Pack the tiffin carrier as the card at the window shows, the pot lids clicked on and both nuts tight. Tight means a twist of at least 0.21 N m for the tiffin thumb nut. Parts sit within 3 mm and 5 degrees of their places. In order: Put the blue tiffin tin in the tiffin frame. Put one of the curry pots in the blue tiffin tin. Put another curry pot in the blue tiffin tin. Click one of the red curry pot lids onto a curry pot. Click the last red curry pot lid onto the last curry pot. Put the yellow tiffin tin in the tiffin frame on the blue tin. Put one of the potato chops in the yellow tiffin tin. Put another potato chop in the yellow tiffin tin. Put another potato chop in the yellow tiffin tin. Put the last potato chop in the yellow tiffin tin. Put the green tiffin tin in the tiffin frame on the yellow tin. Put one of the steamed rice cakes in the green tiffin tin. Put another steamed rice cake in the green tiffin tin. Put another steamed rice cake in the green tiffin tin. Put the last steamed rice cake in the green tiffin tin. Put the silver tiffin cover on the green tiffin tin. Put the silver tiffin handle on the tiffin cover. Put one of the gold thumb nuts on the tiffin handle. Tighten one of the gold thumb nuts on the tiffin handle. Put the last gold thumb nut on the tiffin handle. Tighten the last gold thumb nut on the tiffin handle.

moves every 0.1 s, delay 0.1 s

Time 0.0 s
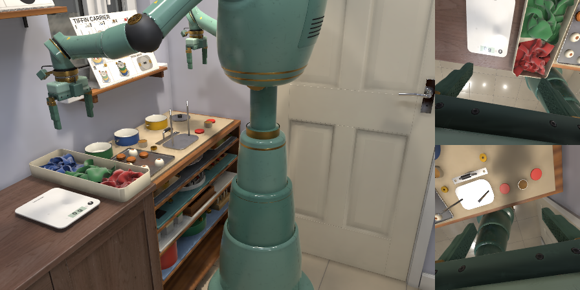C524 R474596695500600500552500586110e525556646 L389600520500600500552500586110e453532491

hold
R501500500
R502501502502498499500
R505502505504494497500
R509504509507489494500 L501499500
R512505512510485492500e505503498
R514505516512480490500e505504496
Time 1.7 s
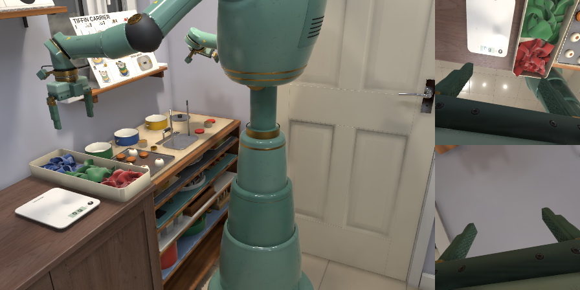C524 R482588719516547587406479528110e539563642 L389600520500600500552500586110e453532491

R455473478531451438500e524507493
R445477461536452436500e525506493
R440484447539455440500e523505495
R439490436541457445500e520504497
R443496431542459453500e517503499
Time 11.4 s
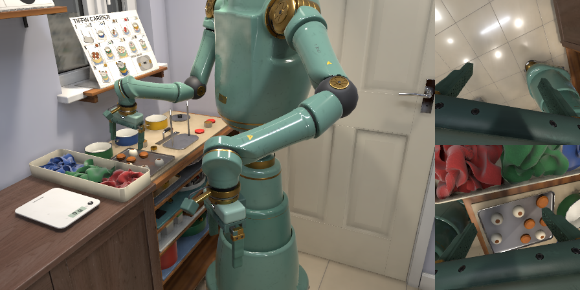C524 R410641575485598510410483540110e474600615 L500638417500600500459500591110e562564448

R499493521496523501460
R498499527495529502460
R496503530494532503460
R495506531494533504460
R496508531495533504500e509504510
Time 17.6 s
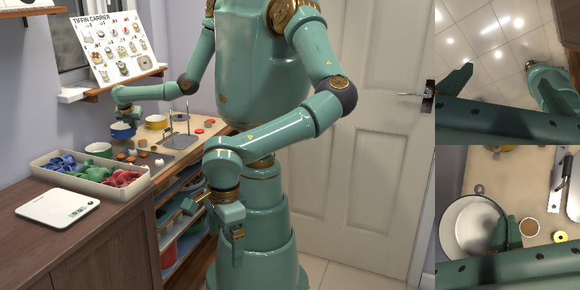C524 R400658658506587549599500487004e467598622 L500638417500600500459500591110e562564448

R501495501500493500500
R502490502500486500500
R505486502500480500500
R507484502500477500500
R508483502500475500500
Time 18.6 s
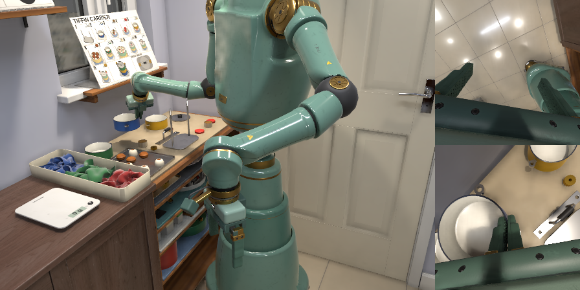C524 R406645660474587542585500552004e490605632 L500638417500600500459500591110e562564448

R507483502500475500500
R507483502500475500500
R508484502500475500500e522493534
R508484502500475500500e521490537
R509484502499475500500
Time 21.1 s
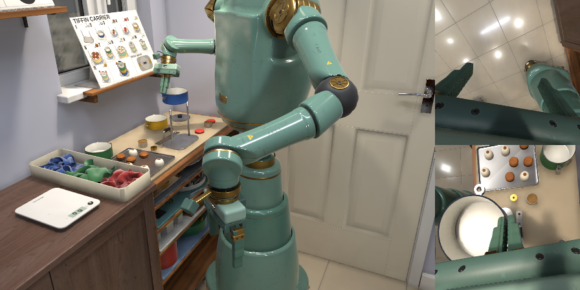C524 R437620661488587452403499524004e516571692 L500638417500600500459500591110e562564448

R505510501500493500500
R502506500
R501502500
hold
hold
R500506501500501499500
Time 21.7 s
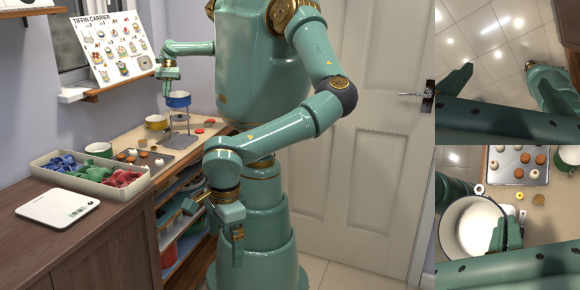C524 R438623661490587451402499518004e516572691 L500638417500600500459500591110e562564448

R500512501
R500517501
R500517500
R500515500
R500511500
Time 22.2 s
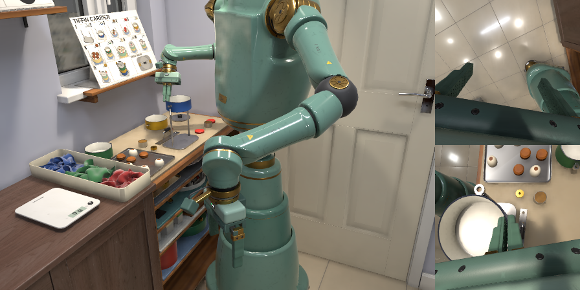C524 R438629661491587451402500519004e515575689 L500638417500600500459500591110e562564448

R500509500
R501510500
R501508500
hold
hold
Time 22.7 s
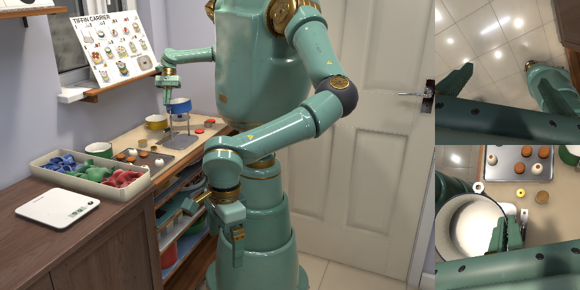C524 R438632661492586450402501518005e514576689 L500638417500600500459500591110e562564449

hold
R500499500
R500492499
R500483500
R501477500
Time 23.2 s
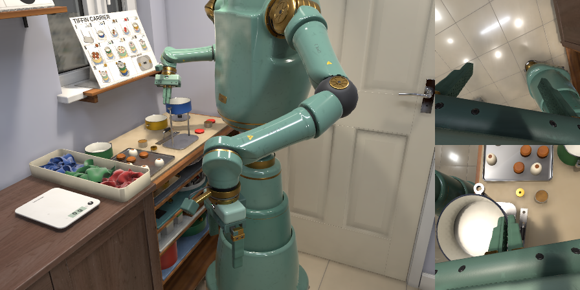C524 R438630661491587452402500519004e515575689 L500638417500600500459500591110e562564448

R501479501
R501487501
R500494501
hold
hold
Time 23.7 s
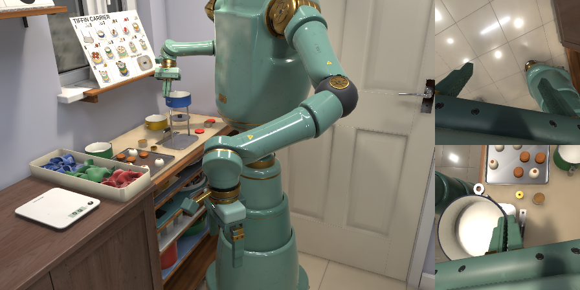C524 R438623662491587451402500519004e516571692 L500638417500600500459500591110e562564448

hold
R501503500501500500500e500505497
R501508500502500500500
R501515499
R501519498
R501518499
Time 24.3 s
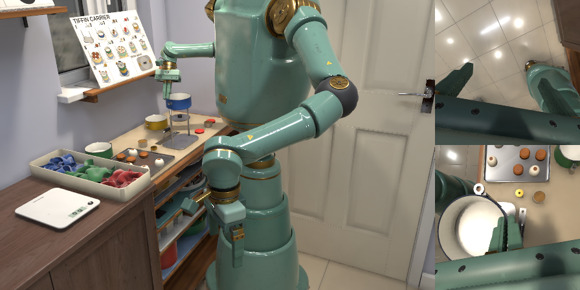C524 R438627661491588453402499519004e516574690 L500638417500600500459500591110e562564448

R501514500
R500510501
R500511501
hold
R500508500
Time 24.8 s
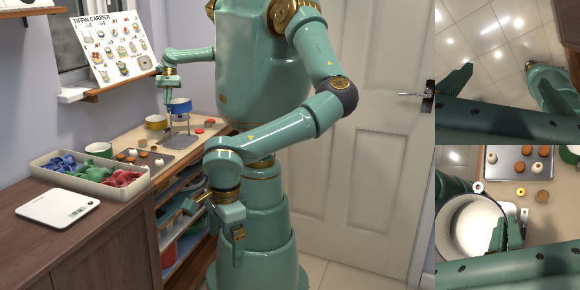C524 R438632661492587451402501518005e515576689 L501638417500600500459500591110e562564448

hold
hold
R500499500
R500492501
R500483500
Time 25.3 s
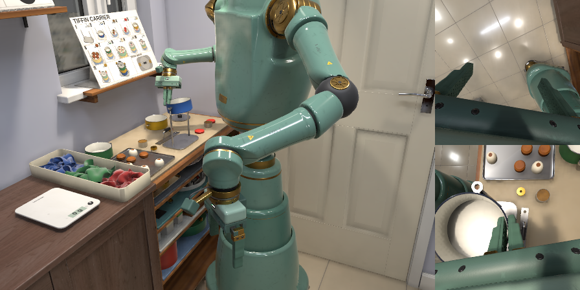C524 R438632661492587452402501518005e515576689 L500638417500600500459500591110e562564448

R500476500
R500479500e500491506
R500487500
R500494500
R501497500
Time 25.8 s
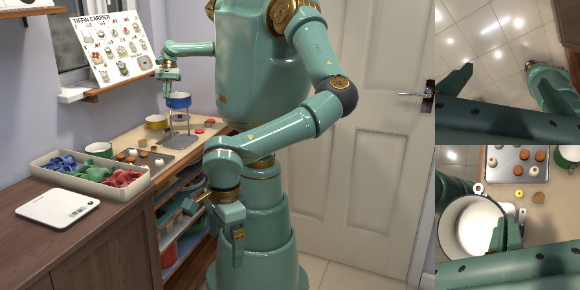C524 R438624661490588453402499519004e516572691 L500638417500600500459500591110e562564448

hold
hold
R500504500501500499500
R500510501502500499500
R500516501
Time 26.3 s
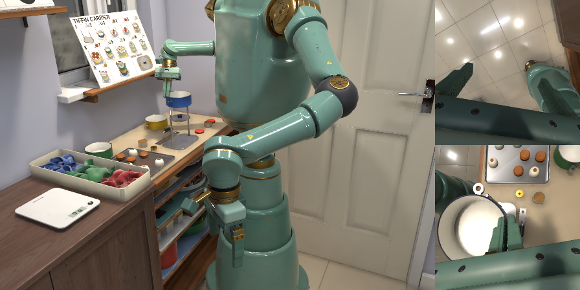C524 R438624661491588454402500519004e516572691 L500638417500600500459500591110e562564448

R500519501
R500516500
R500510500
R500504499
R501502498
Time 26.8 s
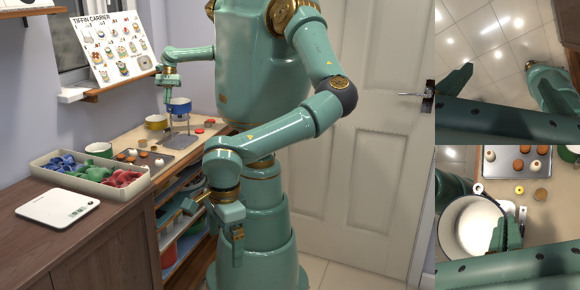C524 R438631662491588454402500519004e515575689 L500638417500600500459500591110e562564448

hold
R502499499
R501499500
hold
R499499501
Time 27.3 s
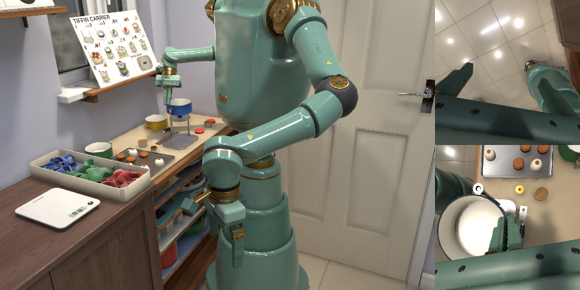C524 R438632662491589455402499519004e516575689 L500638417500600500459500591110e562564448

R499499500
hold
R499500499
hold
R500500499
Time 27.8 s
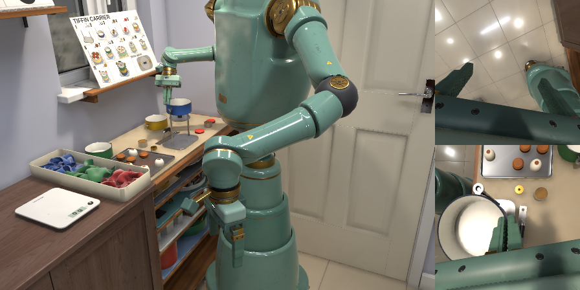C524 R438632662491589455402500519004e515575689 L500638417500600500459500591110e562564448

R501499498
R501500498
R501502499
R501504500
R501504500
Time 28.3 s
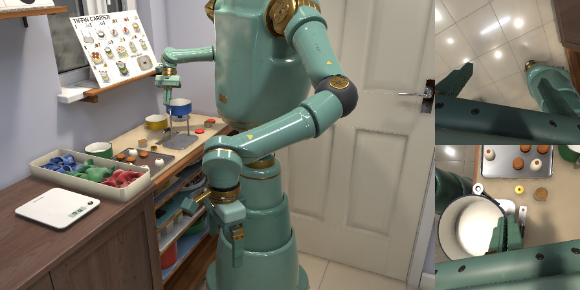C524 R438632662491589455402500518004e515576689 L500638417500600500459500591110e562564448

R501504500
hold
hold
hold
R501507500e501507494
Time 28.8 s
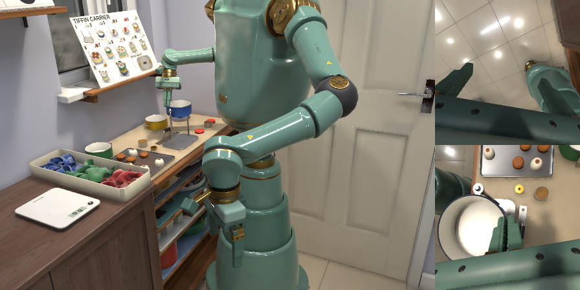C524 R438634662491589455402499518004e515576688 L500638417500600500459500591110e562564448

R501515499
R502526498
R502533498
R502538498
R500539499
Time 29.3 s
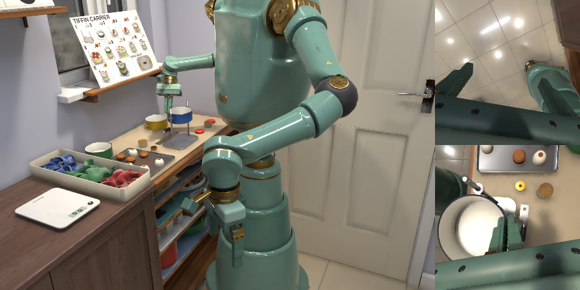C524 R438646661491589455402500518004e514583682 L500638417500600500459500591110e562564448

R500539500
R501536500e492517482
R501530499
R501523499
R501516499
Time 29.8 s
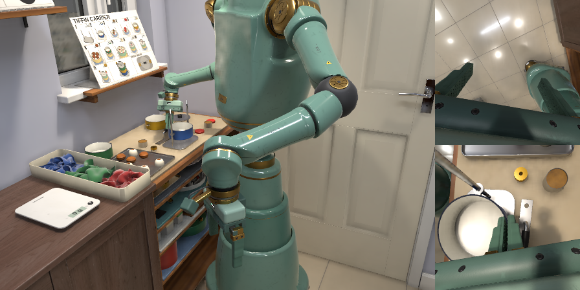C524 R438663662491589455402499518004e511590675 L500638417500600500459500591110e562564448

R501511499
hold
R501502499500501500516
hold
hold
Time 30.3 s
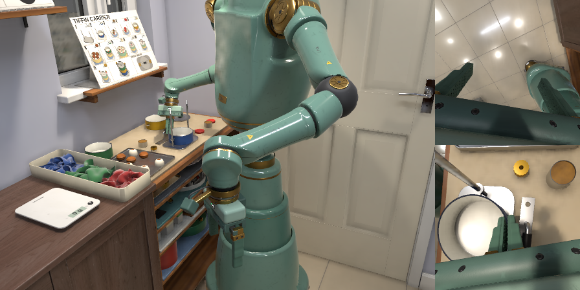C524 R438668662491589455402499518009e509592673 L500638417500600500459500591110e562564448

hold
R500500501
hold
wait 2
R500493504
R500485507
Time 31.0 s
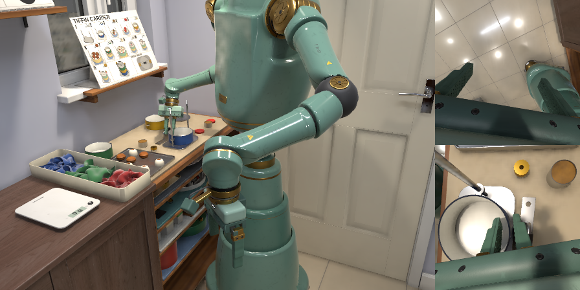C524 R438667662491589455402499519020e510591674 L500638417500600500459500591110e562564448

R499481508501502499500
R494482507503506499500
R482487500508515497500
R470493492513523494540e487506494
R463499487515528492540e474512488
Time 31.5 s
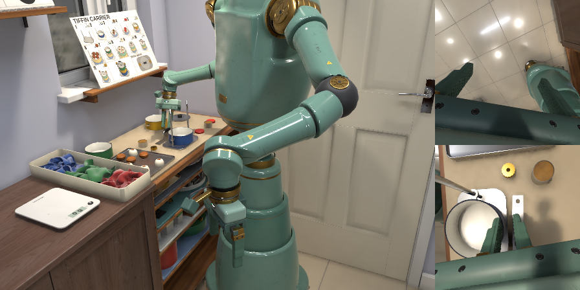C524 R431660663487594467407501538022e509590676 L501638417500600500459500591110e562564448

R460503485515530491540e463514483
R461506483514530489500e454514477
R463509481513529488500e448513470
R469513484510525489500
R476515489507519491500
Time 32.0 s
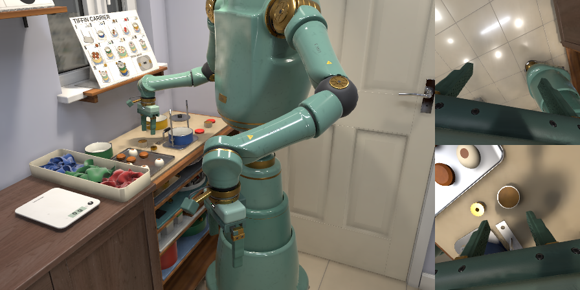C524 R412664654496600496438501578062e486596663 L500638417500600500459500591110e562564448

R487514494504511495500
R495511498
R500507500
hold
R500500500500500500500
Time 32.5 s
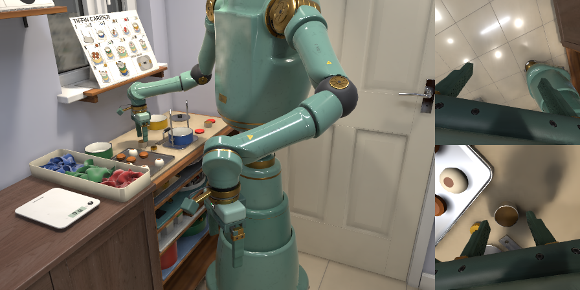C524 R409669652500600500446500584062e479597658 L500638417500600500459500591110e562564448

hold
R501500500
R501504500
R501508500
R501512500
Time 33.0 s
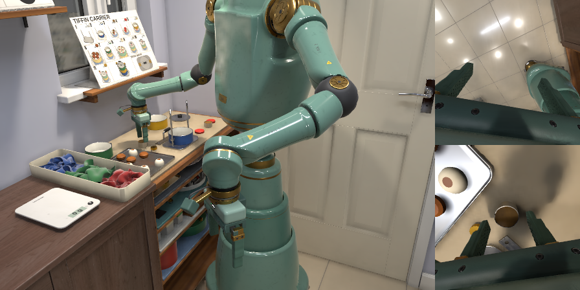C524 R409671652501600500446501584062e479597657 L500638417500600500459500591110e562564448

R501514501
R500512501
R500508500
hold
hold
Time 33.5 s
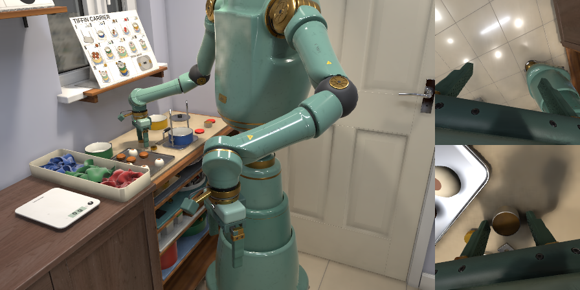C524 R409676652501600500446501584062e477597656 L500638417500600500459500591110e562564448

hold
R500500500500500500475
hold
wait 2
R501498500
R501493500
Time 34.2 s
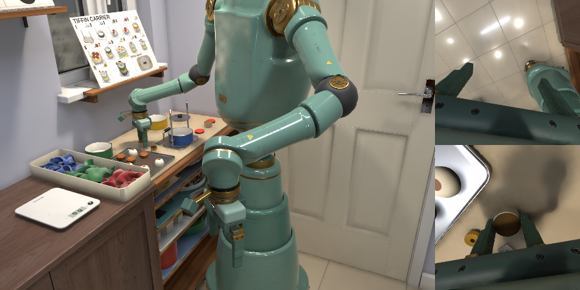C524 R409676652501600500446501584041e477597656 L500638417500600500459500591110e562564448

R500486500
R500478500
R501474500
R501479500
R500487500
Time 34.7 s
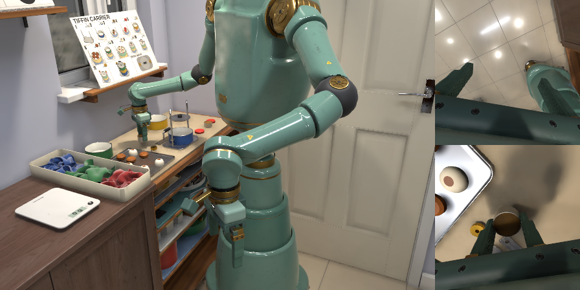C524 R409668652500600500446500584041e480597658 L500638417500600500459500591110e562564448

hold
R500498500
hold
hold
R506499502500505500500
R512497505500510500500
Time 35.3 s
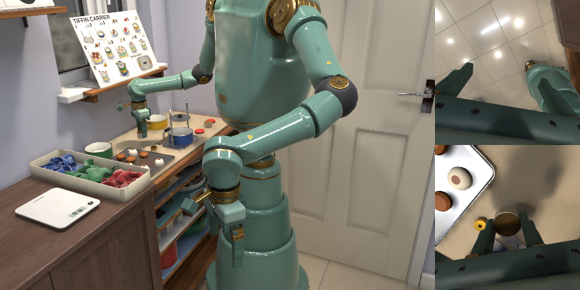C524 R409664652501600500446501584041e480596659 L500638417500600500459500591110e562564448

R520494508500516500500
R526492510500520500500
R529491511500522500500
R529491511500523500500e530505498
R529492510500523499500e529505495
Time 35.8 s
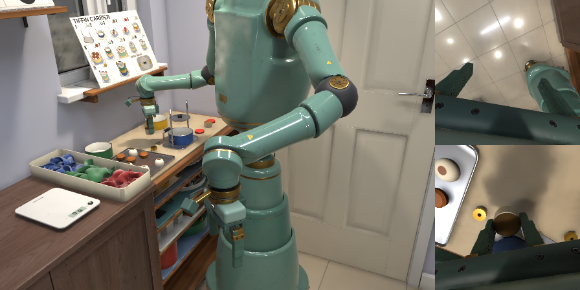C524 R420661657500600500473500596041e492598661 L500638417500600500459500591110e562564448

R530493509500523499500e528504494
R529493509500523499500
R528493510500523500500
R529495509500523500500
R529498506500522499500
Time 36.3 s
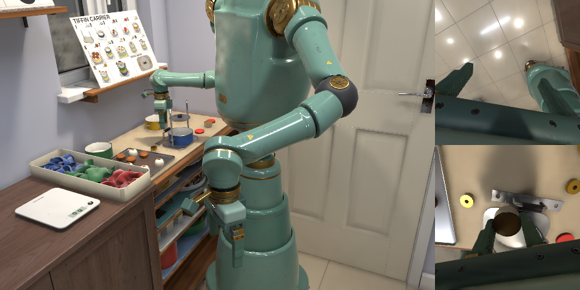C524 R436657663500600499519501598041e510600658 L500638417500600500459500591110e562564448

R526504501500519499500
R521509498500516500500
R512511498500509500500
R505509499
R501505500
